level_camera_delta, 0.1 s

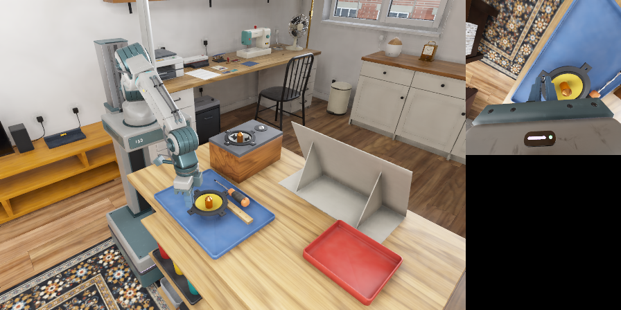R -140 616 702, 0 100 0, 16 0 99, 8. Base. Camera 718, 0 53 85, 100 0 0

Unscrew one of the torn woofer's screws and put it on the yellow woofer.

R501504499500500500498
